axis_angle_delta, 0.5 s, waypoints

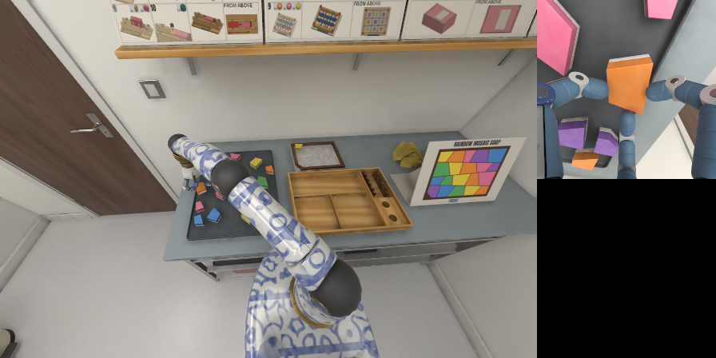R 528 438 57, 0 0 -100, 17 98 0, 34, tips 0 -28 134, 23 17 134, -17 10 130. Base. Camera 15 147 745, 61 -4 -79, -6 -100 0

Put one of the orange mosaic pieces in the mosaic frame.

position: 4.0 -7.7 3.1; rotation: -0.05 -0.19 0.98 12.8; gripper: 1.9; thumb: 0.0 0.8 -0.4; index: -0.6 -1.1 -0.5; middle: 0.1 -0.1 0.0
base: 0.0 0.0 0.0
